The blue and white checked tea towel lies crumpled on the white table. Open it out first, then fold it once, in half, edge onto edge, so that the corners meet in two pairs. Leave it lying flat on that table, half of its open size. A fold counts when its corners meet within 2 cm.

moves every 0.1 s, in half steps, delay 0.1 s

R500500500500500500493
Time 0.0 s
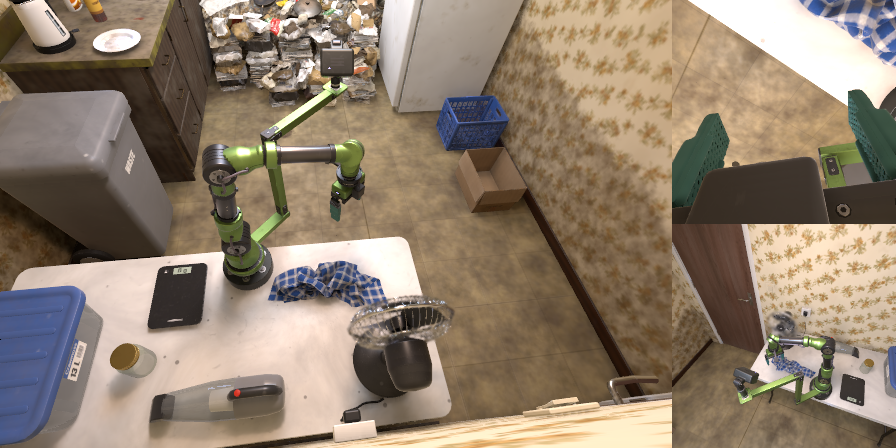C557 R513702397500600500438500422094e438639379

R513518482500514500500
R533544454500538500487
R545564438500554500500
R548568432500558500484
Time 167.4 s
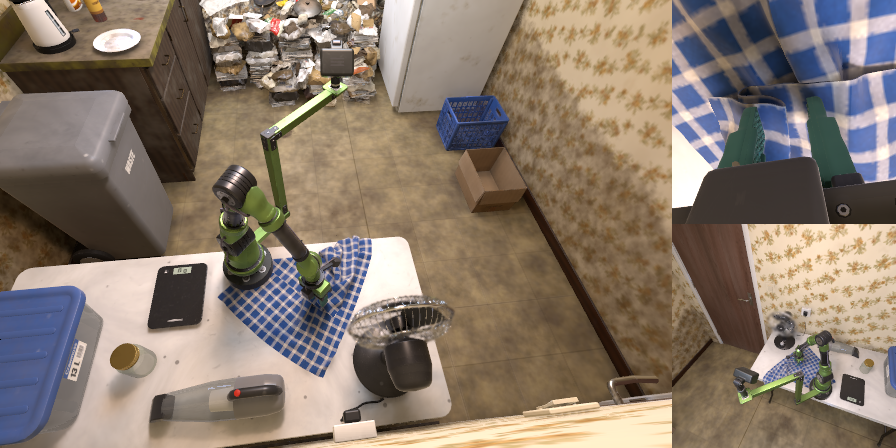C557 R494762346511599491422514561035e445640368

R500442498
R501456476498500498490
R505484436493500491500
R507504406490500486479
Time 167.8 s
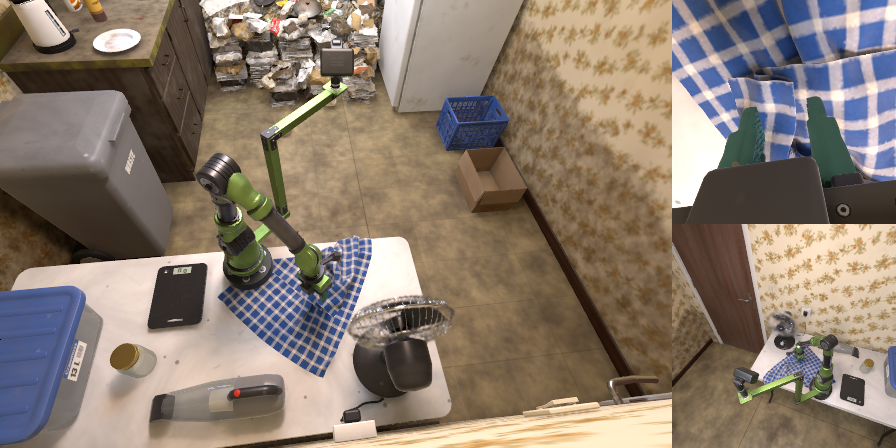C557 R494752345512599491422515561035e439639372

R506508396488500484500
R504508394488500484487
R504510394486500484500
R505522402488500486495
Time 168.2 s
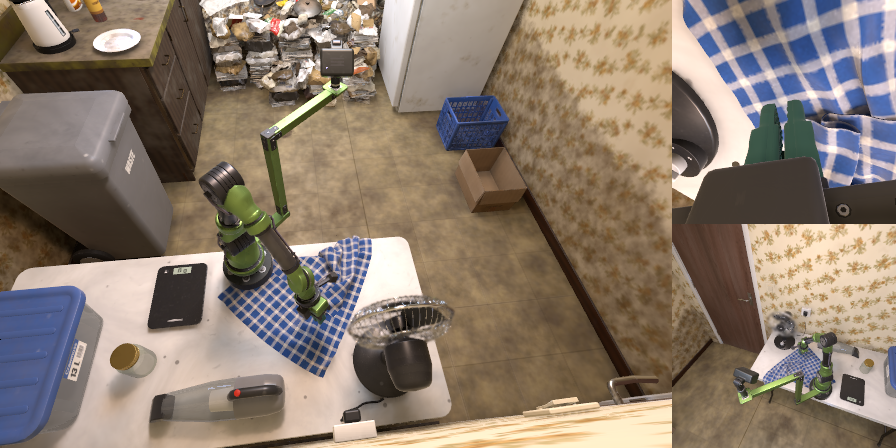C557 R495753324522596483425528560004e442640365

R506542414491500491500
R505556434495500495500
R503562460
R503552480
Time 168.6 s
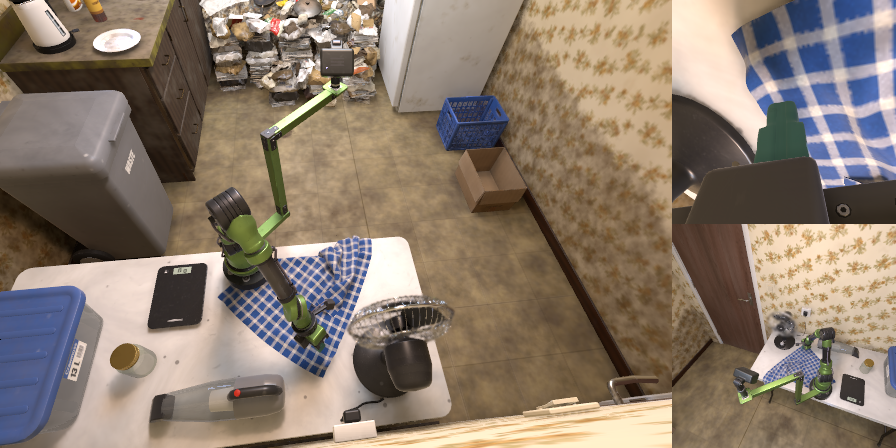C557 R496761306529593478427537558000e447645351

R501536494
R502518486496502497500
R507506467495502495500
R509506449493502495500
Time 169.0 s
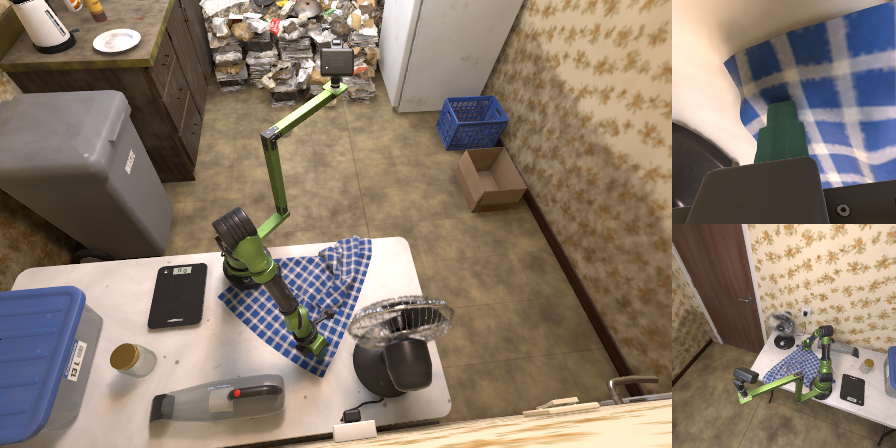C557 R497769302530592476427538557000e450649343

R510506443493502495500
R508506443493504495500
R508506441493504495500
R510506441493504495500
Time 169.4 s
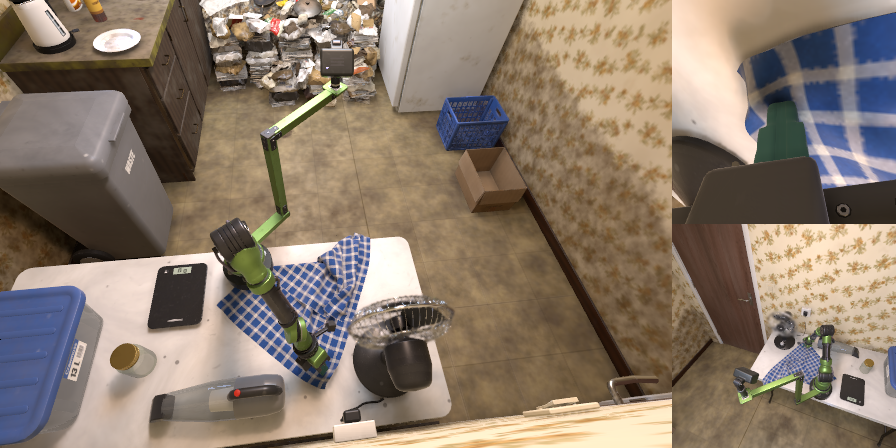C557 R499769289534589470431545556000e450653336

R510506443493504495500
R505484464492502497500
R496448499
R493438519
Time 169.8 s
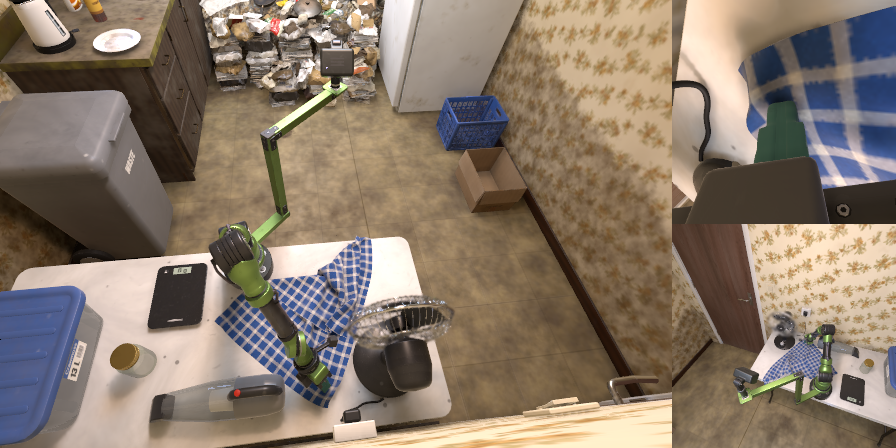C557 R501768280536587466433549556000e449655333

R496464516
hold
hold
hold
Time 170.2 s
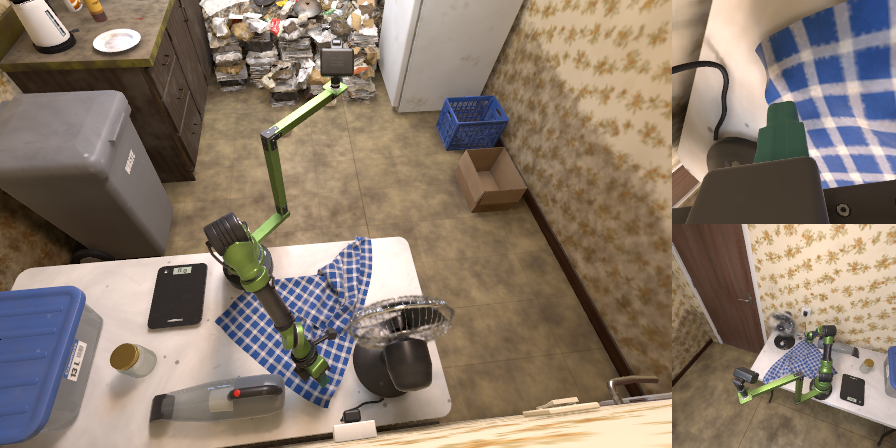C557 R500759283536587465433550555000e447649340

hold
R495480538503490506500
R489462577506482513500
R486460599506478515500e476462575
R486468601508478515500
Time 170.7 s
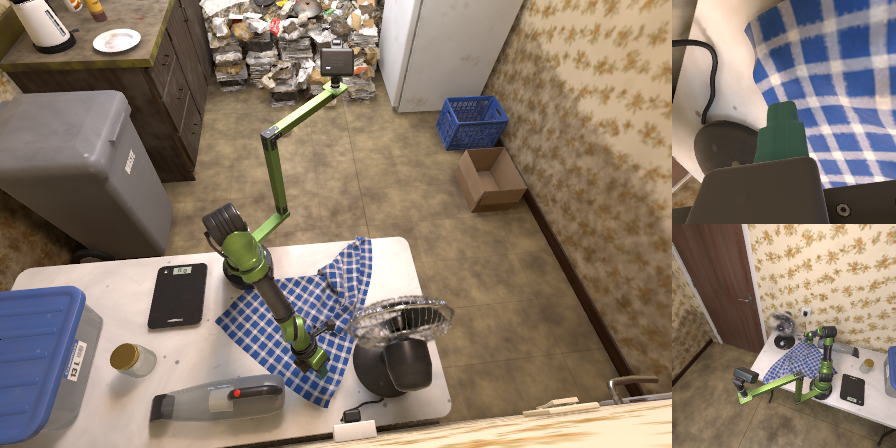C557 R499755291534589469427546552000e445646347

R492472602508478517500
R502472605508476517500
R512476605506474517500
R523478600504470517500
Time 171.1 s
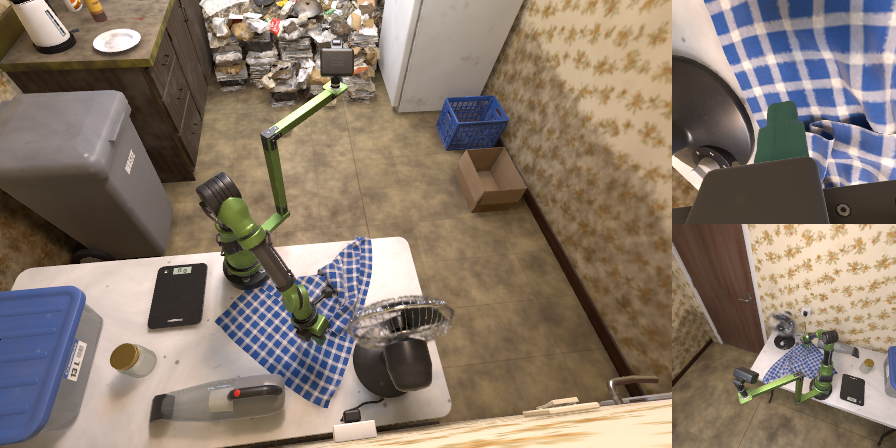C557 R497749312528594478415534541000e440640362

R533482599504466515500
R539482598504466515500
R541484596504468517500
R541484596504468517500
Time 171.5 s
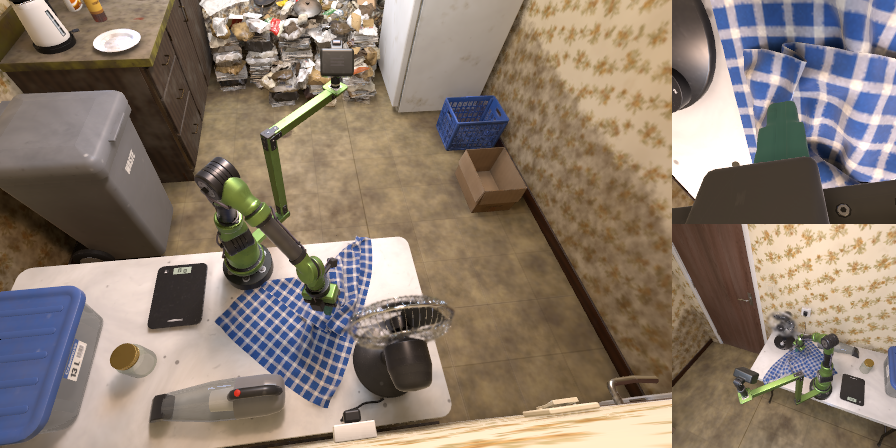C557 R503745333521597486405523520000e439639370

R541484596504466515500
R541484596504466515510
R544488595504468513507
R546490595503470510516
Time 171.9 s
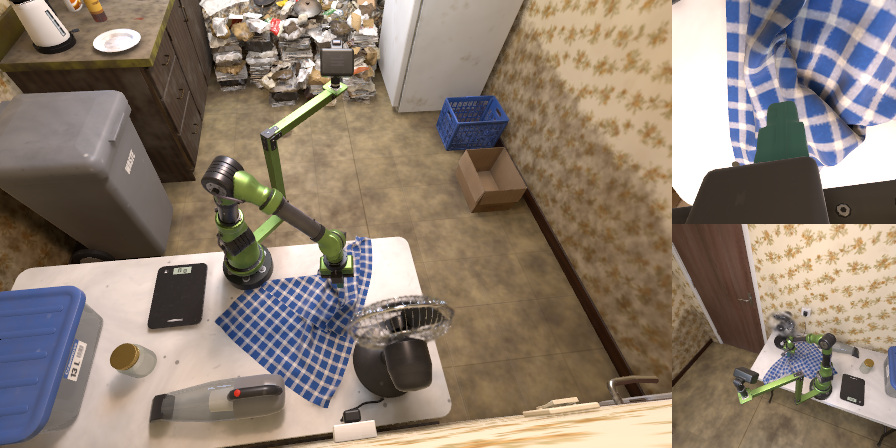C557 R513741356511599492401510494000e444640370

R546492593503472508500
R548492593503474506524
R548494591503474506500
R548496593503474506513e560522488
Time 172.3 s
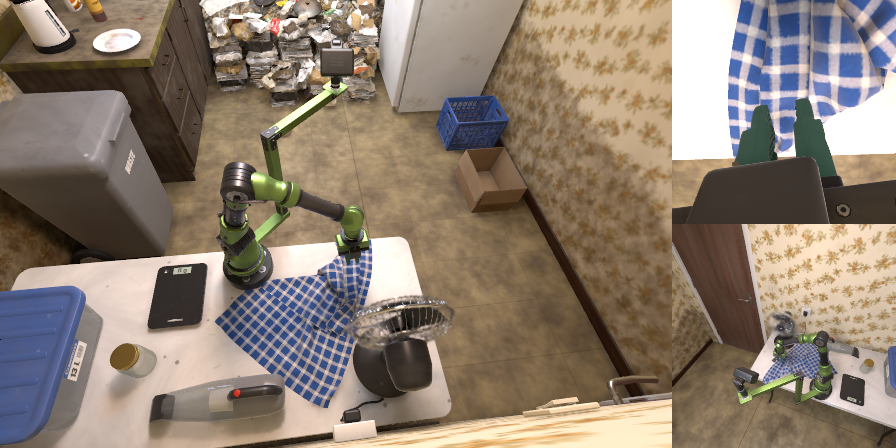C557 R523739376506600496404504474027e455643368

R548496591503474505500
R550496592503474505511
R550496592503472505500
R545496585503474505500
